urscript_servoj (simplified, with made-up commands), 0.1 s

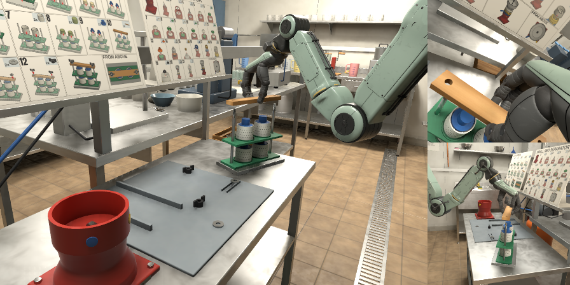R joints 46 21 118 2 -103 -2, 487 -379 254, 0 0 -100, 74 -67 0, 30, tips 20 32 149, 31 81 150, 9 81 150, -13 51 68. Torso joints 680. Base. Camera 424 715 442, 17 -93 -31, -98 -19 4
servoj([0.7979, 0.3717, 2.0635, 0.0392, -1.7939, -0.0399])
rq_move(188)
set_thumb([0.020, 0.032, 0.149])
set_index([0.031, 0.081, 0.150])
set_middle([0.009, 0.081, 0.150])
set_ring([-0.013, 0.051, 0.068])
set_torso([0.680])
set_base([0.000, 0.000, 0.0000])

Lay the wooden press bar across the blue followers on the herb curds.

servoj([0.8104, 0.3685, 2.0563, 0.0418, -1.7787, -0.0518])
rq_move(221)
set_thumb([0.022, 0.056, 0.141])
set_index([0.029, 0.068, 0.146])
set_middle([0.008, 0.068, 0.145])
set_base([0.000, 0.000, -0.0001])
